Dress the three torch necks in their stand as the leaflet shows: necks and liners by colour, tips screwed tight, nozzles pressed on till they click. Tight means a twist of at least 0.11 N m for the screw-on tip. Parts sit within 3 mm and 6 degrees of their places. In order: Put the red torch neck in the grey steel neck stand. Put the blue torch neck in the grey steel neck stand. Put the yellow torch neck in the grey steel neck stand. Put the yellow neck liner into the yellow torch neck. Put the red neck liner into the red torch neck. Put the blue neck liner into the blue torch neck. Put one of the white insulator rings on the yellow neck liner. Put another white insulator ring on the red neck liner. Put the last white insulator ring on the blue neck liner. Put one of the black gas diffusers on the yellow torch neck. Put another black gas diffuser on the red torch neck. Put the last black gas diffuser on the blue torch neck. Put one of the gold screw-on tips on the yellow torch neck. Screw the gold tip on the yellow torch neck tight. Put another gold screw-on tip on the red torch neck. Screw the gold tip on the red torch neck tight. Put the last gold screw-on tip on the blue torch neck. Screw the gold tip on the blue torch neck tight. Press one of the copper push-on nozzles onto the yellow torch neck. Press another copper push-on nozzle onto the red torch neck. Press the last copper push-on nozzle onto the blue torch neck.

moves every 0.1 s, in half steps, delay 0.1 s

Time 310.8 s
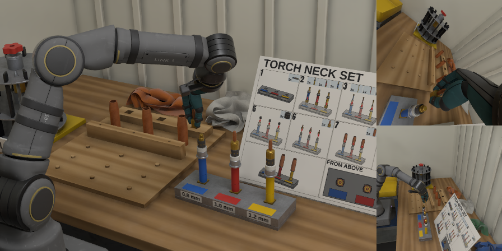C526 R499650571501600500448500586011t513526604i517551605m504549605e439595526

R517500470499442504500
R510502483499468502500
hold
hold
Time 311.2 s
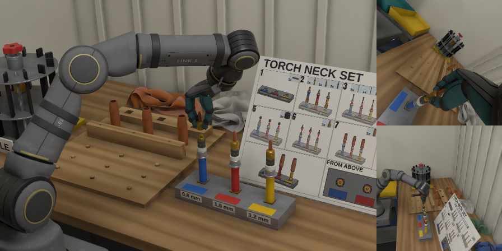C526 R502650566500600500424500565011t513526604i517551605m504549605e449602530

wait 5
R500500500
R500504500
R500508500
R501512502
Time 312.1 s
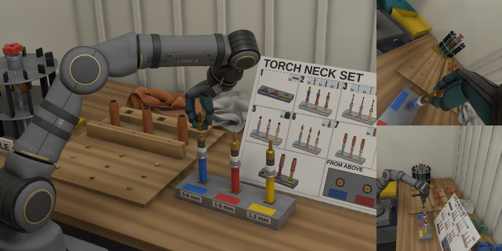C526 R502650566500600500424500565011t513526604i517551605m504549605e449602531

R501514502
R501514502
R500514500
R500516500
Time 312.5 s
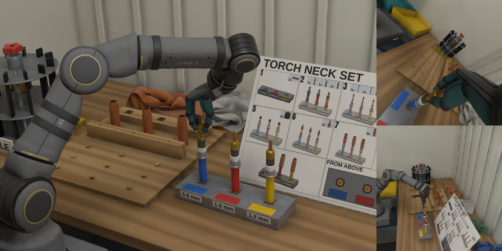C526 R502652566500600500424500565011t513526604i517551605m504549605e449603531

R500516500
R500514500
R500512500
R500510500
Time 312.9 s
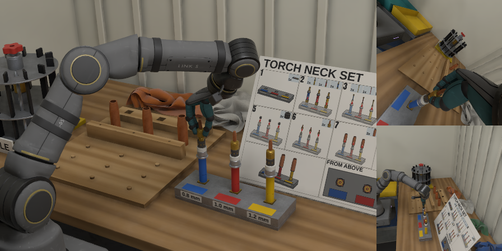C526 R502655566500600500424500565011t513526604i517551605m504549605e449603531

R500508500
hold
hold
hold
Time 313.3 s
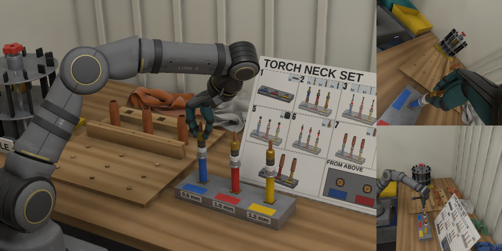C526 R502656566500600500424500565011t513526604i517551605m504549605e449603531

R500500500500526500500t500508498i500494498
R501500502500558500500t500509497
R501500502500598500500t500510497e433448469
R500500500499628498500i500494498
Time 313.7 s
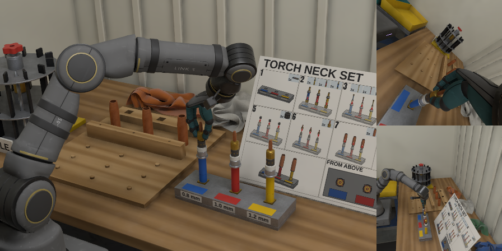C526 R502656567500600500440500580011t512526604i518550605m504549605e445599529

R500500500500648500500t502510497
R499500498500656500500
R501500498502646501500
R502502499502632499500
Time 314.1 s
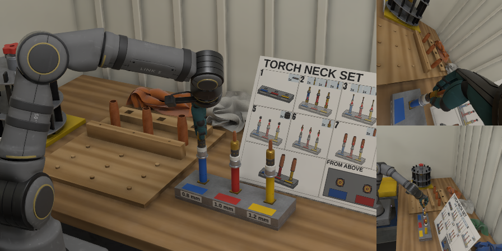C526 R502656566500600499504501600011t511526604i518550605m504549606e433591521

R502502499502620499500
R502500501501610498500t503509498m500496498
R503500503501604498500
R504498507501602498500
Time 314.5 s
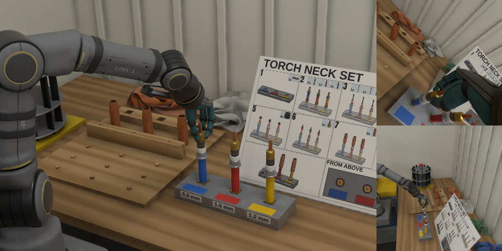C526 R502656566498600499563502578010t512526604i518550605m504549605e426587505

R504498507501608496500
R505498505501618496500
R507498502499628496500t504510497
R508498500499642496500
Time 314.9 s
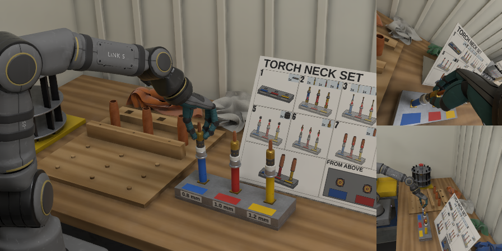C526 R502656567498600501597502524010t512526604i518549605m504549605e424587505

R508498500497654497500
R506498498497662497500e507540645
R504498499495664497500
R500500500495664497500
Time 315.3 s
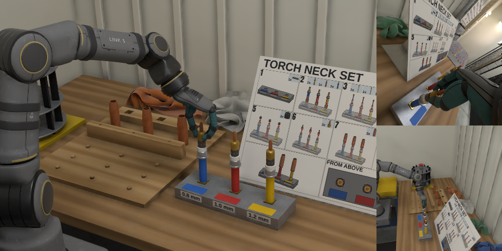C526 R503656566499600502584502446010t513526604i519550605m504549605e425591524

R498500501496656499500
R498500501496638499500
R498500501498608501500
R498500501499568502500
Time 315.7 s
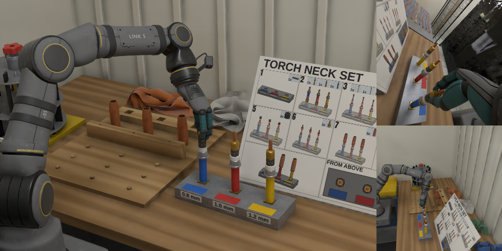C526 R503656566501600501530501405010t513526604i519550605m504549605e430600539

hold
R500500500499514502500t502508498i499495498m500498499
Rt502506498i499496498
hold
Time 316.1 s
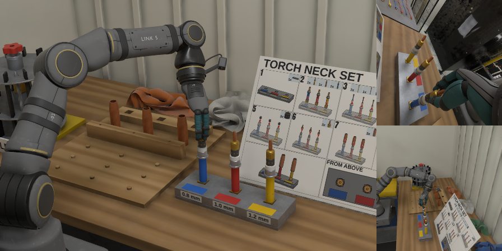C526 R502656566500600500509500400011t513526604i518550605m504549605e435606544

hold
R502500499500496500500t501504499i500497499m500499499
R502500499500486500500t500501500i500499500m500499500
R500498500500446500500t500499500i500501500m500501500
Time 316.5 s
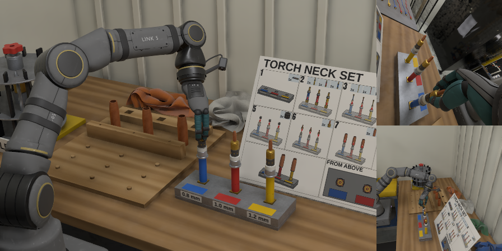C526 R503656566500600500510500401012t513526604i518551605m504549605e435606544

R500498500500402500500t500499500i500502500m500502500
R498498501500364500500t500498500i500502500m500503500
R498500501500344500500t500498500i500503500m500503500
R497500503500336500500t500496500i500504500m500504500
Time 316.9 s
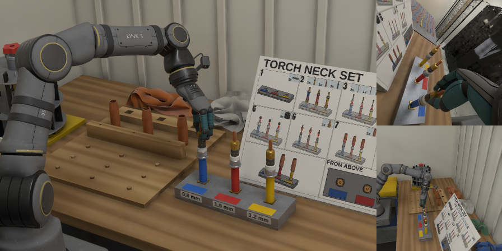C526 R503656566500600500562500422017t513523604i518553605m504552605e427595533

R497502503500334500500t500497500i500503500
R497502503500334500500
R496502501502336499500t499500500i500501500m500503500
R496500501501352498500i500501500
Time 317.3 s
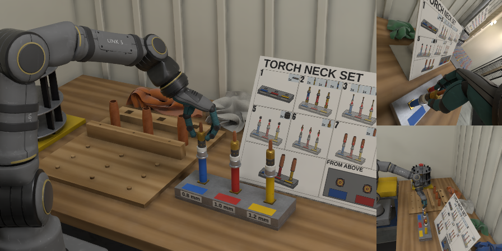C526 R502657567498600499600502497022t513521604i518556605m503555605e424587511

R498498501501370498500
R502496499501386498500
R503498497502394499500
R505498496502396499500
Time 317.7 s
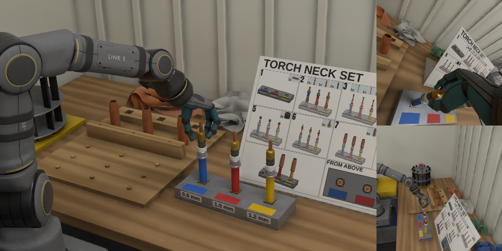C526 R501657566499600498581502559023t512521604i518557605m503557605e425587502

R506496498504396499500
R504494501504388499500e511512592
R505492505506374498500
R506492507506358498500
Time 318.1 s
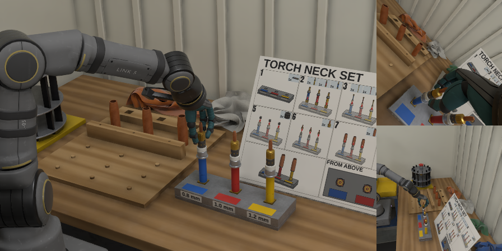C526 R501657565498600497537503593023t512521604i518557605m503557605e426588512

R506494507506346498500
R503500503504338501500
R502504499503334503500
R501504498504356505500e604578560
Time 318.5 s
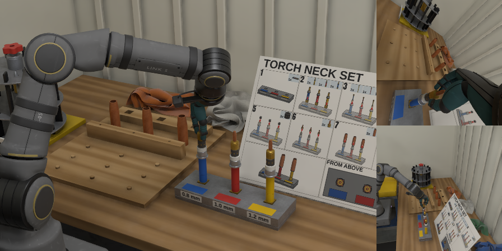C526 R502656566502600498468502595023t512521604i518557605m503557605e435594526

R501504496502400506500
hold
hold
hold
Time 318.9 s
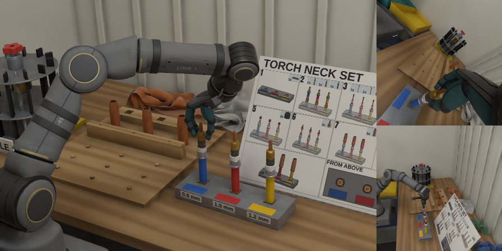C526 R502656566500600500424500565023t512521604i518557605m503557605e449604533

R500500500
hold
Rt500505500i499496500m500495500
hold
Ri500496500m500495500
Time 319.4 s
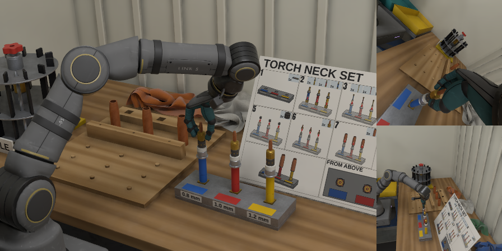C526 R502656566500600500423500564020t512523604i518555605m503555605e449604533

Rt500504500i500496500m500495500
Ri500496500m500495500
Rt500499500i500501500m500495500
R500500500500512500500t500502499i500499499m500500499
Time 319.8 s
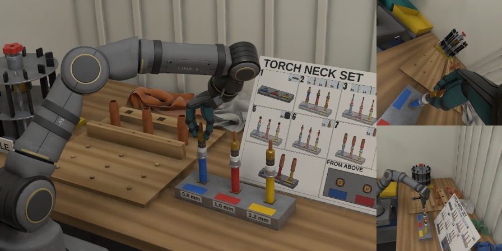C526 R502656566500600500423500564013t512526605i518552605m503550606e449604533

R500500500500538500500t501507498i500496499m500500499
R500500500500572500500t501510498i500495499m500500499
R500498500499610498500t501507498i500496499
R500498500499638498500m500498499e400432441
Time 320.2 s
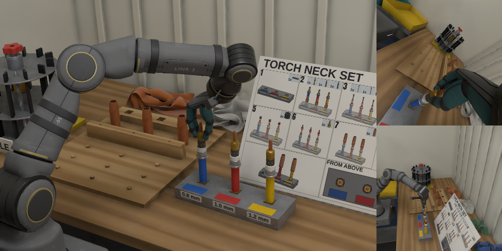C526 R502656566500600500434500575012t512527604i518552605m503550605e446601532

R498498501500654500500t502506498i499495498m500497499
R498500499502652501500t502508498
R499500498502638501500t502509498i499494499m500497499
R499500498502622499500t502510497i500494498
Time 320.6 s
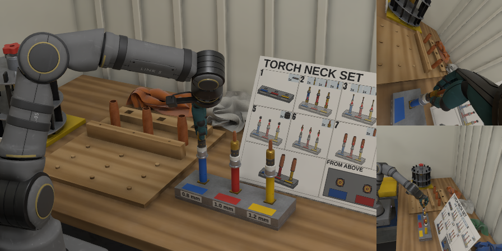C526 R502656566500600499511501599011t512527604i518551605m503550605e428589517

R500502500500610500500
R503502503501602498500m501497499
R504498507503598497500
R504496507503598495500
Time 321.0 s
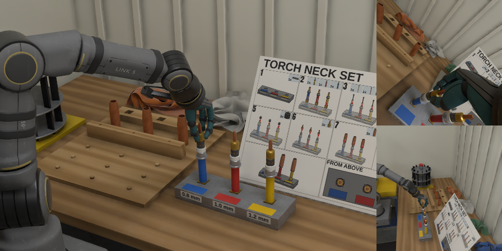C526 R501657565498600498560503580010t512528604i518551605m503550605e426587504

R504496507501606496500
R505498505499614496500
R505498505499626496500
R507498502497640497500
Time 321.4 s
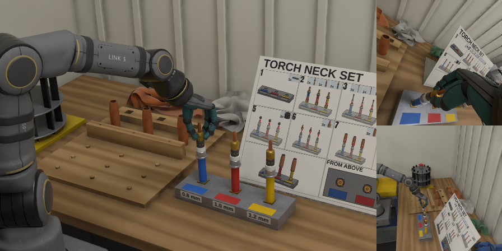C526 R501657566498600500592502538010t512528604i518551605m504550605e425587502

R506498500497652497500
R506498500497660497500t503509497m500496498
R504498499497664497500
R502498499496666499500
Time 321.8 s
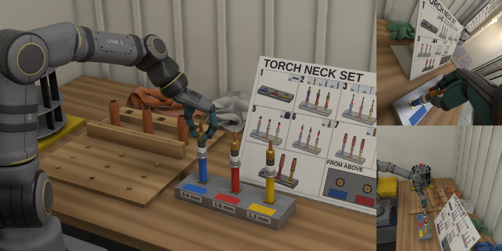C526 R502656567499600502589502455011t512527604i518551605m504550605e425591524

R500500500496658499500
R499500502496638501500
R499500502496606501500
R499500502499566502500
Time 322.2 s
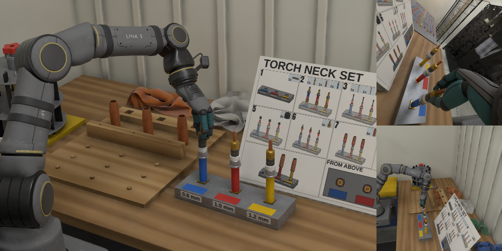C526 R502656567501600501530501405011t512527604i518551605m504550605e432603542

R500500500499534502500
Rt503506499i499496499m500498499
hold
hold
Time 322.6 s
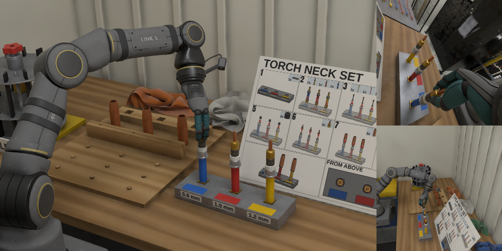C526 R502657567500600500509500400011t513527604i518551605m504550605e436606544

hold
R502498499500498500500t501504499i500497499m500499499
R502498499500488500500t500501500i500499500m500499500
R502498499500448500500t500499500i500501500m500501500
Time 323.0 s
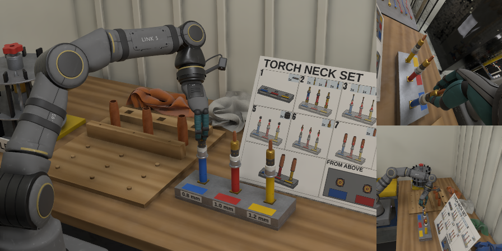C526 R502656567500600500509500400012t513527604i518552605m504550605e435606544

R500498500500402500500t500498500i500502500m500502500
R498500499500364500500t500498500i500502500m500503500
R498500499500344500500t500497500i500503500m500503500
R498502501500336500500t500497500m500503500
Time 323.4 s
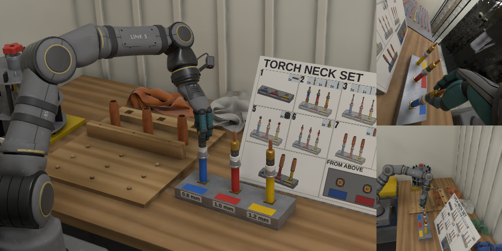C526 R503656566500600501554501416016t513524604i518554605m504553605e427596533

R497502503500332500500
R497502503500332500500
R496500501502336499500i500501500m500503500
R496498501501350498500
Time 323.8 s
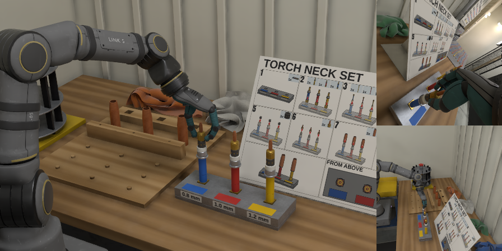C526 R502657567498600500599502486021t513522604i518556605m504555605e424587511

R499498498503368497500t500499500
R501498498501382498500
R503498497501392498500
R504498499502396499500
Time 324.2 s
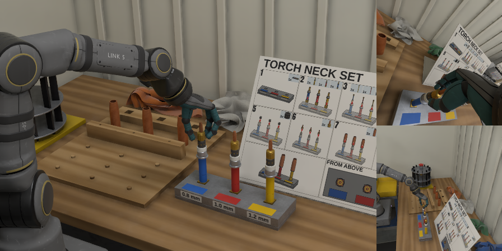C526 R501657566498600499584502554023t513521604i518557605m504557605e425587502

R504496499504396499500
R504494501504386499500i500501500e513512598
R505492503506372498500
R506492507506356498500
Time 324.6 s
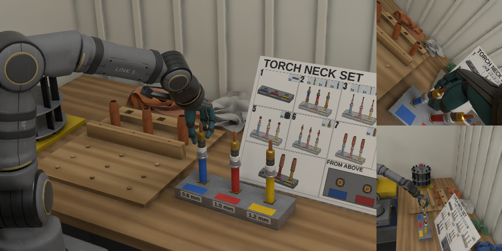C526 R501657565498600497550503586023t513521604i518557605m504557605e426587507

R506494507506344498500
R505500505504338501500
R502504499503334503500
R501506498504360505500e601578557
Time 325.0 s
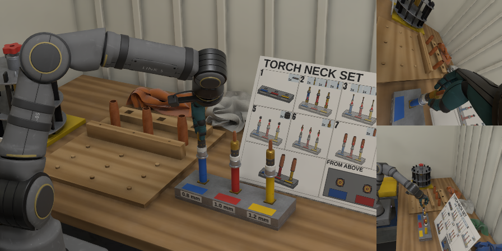C526 R502656567502600499466502594024t513521604i518558605m504557605e440597529

R501504496502406506500
hold
hold
hold
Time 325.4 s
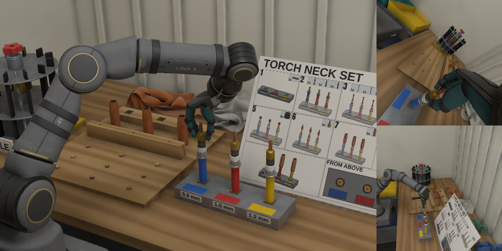C526 R502656566500600500424500565024t513521604i518558605m504557605e449604533

R500500500500498500500
hold
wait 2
Rt500505500i500495500m500496500
hold
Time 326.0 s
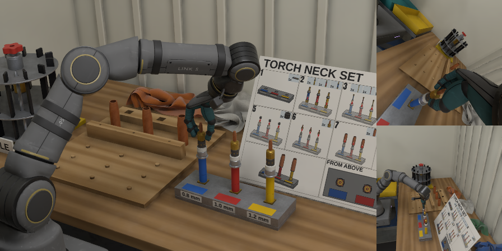C526 R502656566500600500423500564024t513521604i518558605m504557605e449604533

Ri500495500m500496500
Rt500504500i500495500m500495500
Rt500504500i500495500
Rt500499500i499500500m500495500
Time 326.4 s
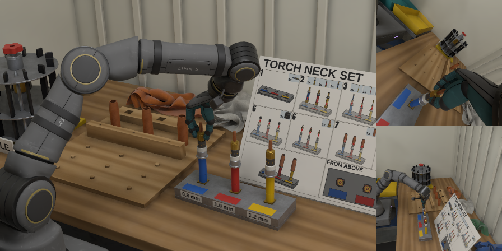C526 R502656566500600500423500564014t513526605i518552606m504552605e449604533

R500500500500514500500m500495500
R500500500500540500500t500505499i499496499m500500499
R500500500500578500500t501511497i500493498m500500499
R500500500500614500500t500510498
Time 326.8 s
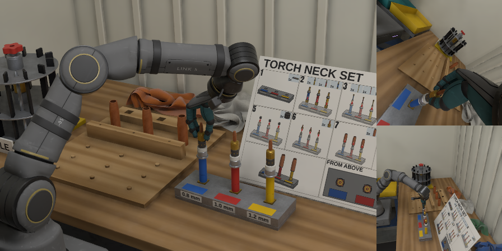C526 R502656566500600500427500568013t513525605i517552606m503549605e448603533

R498498501500640500500e398430439
R498498499500654500500t502509498i499493498m500498499
R498500499501650502500t503510497m500497499
R499500498502634501500t504511497i499492498m500496499
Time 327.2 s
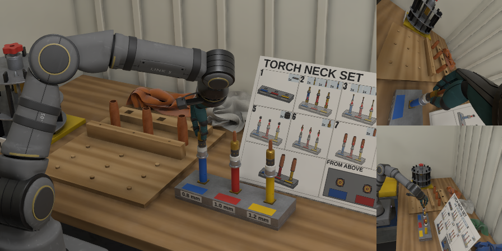C526 R502656567501600499483501599011t511527605i518551605m503551605e435594525

R499502498502618499500
R502502499500606500500
R503502503501600498500i499491497
R504500507501598498500
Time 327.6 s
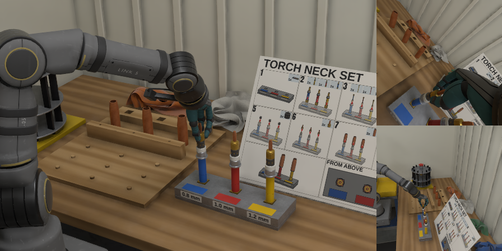C526 R501657565498600498555502584010t512527605i518551606m503550605e426587504

R504498507501598496500
R504498507501608496500
R504498505499620496500
R505498503499634496500
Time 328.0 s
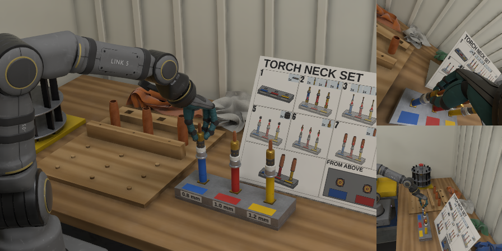C526 R501657566498600500589502545010t512527605i517551606m503550605e425587503

R506498500497648497500
R508498500496658495500
R506498500497664497500
R504500501497664497500
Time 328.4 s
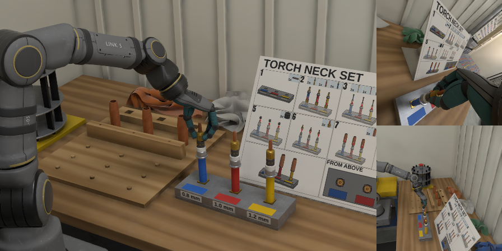C526 R502657566498600501596502471010t512527605i517551606m503550605e424589520

R502500501496664499500
R501500502496652499500
R499500502496634501500t504512496
R498500501496600501500
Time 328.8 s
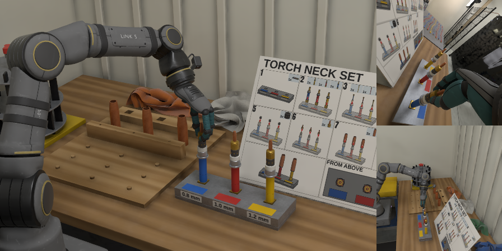C526 R503656567501600501542501409010t512527605i517551606m503550605e430601540

R498500501499560502500
hold
hold
hold
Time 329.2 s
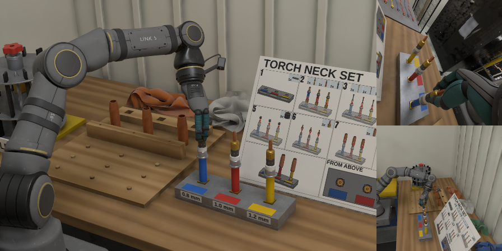C526 R502657567500600500510500400010t513527604i517551606m503550605e435606545

hold
R500500500500498500500t502509498i500493498m500498499
R500500500500488500500t501503499i500498499m500499499
R500500500500448500500t500499500i500501500m500501500
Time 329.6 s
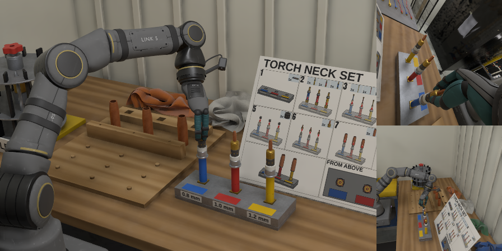C526 R502657567500600500510500401011t513527605i518551606m503550605e435606544

R500498500500402500500t500499500m500502500
R499498498500364500500t500498500i500502500m500502500
R499500498500344500500t500498500i500502500m500503500
R498500501500336500500t500495500i500506500m500506500
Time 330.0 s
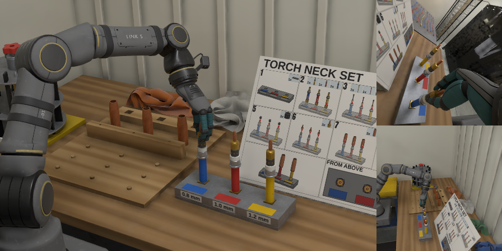C526 R503656566500600501562501422016t513525605i517554606m503552605e427596533

R498502501500334500500
R497502503500332500500i500503499
R496502501500334500500t500499499
R496500501501348498500
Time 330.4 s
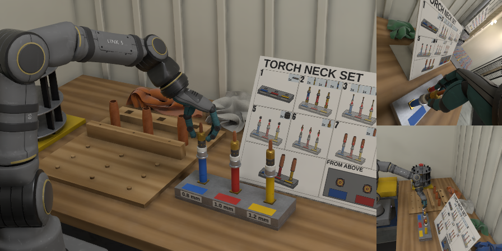C526 R502657567498600500600502497024t513521605i517558605m503557605e424587511

R499498498503364497500t500501500
R501496498503382497500e512498447
R506496498503406497500
R504496499501426498500
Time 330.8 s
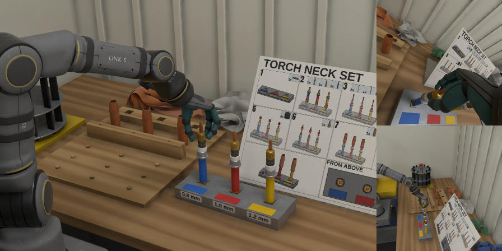C526 R501657566499600499583502555024t513521604i517558605m503557605e425587502

R504498499502442499500e513502501
R502498499502448499500e511502509
R502498501502452499500e516502504
R502496501501452498500
